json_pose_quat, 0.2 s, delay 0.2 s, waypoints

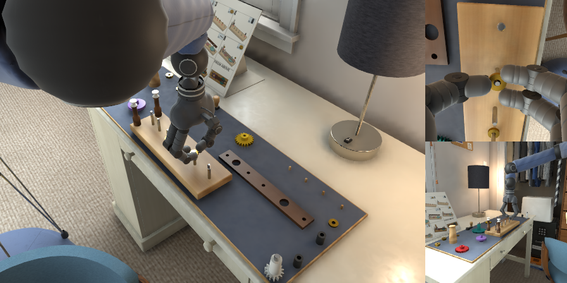R 656 -332 79, 0 0 -100, -98 -18 0, 8, tips 0 -17 159, 15 14 160, -15 14 160. Base. Camera 402 -949 701, 33 67 -66, 89 -45 -1
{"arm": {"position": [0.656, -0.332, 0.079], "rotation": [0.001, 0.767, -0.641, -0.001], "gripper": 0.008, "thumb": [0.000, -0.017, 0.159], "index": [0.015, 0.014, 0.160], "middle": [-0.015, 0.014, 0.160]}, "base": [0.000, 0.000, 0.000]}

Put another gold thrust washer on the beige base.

{"arm": {"position": [0.657, -0.332, 0.058], "rotation": [-0.002, 0.765, -0.644, 0.001], "gripper": 0.000, "thumb": [0.000, -0.010, 0.155], "index": [0.015, 0.008, 0.157], "middle": [-0.015, 0.007, 0.156]}, "base": [0.000, 0.000, 0.001]}
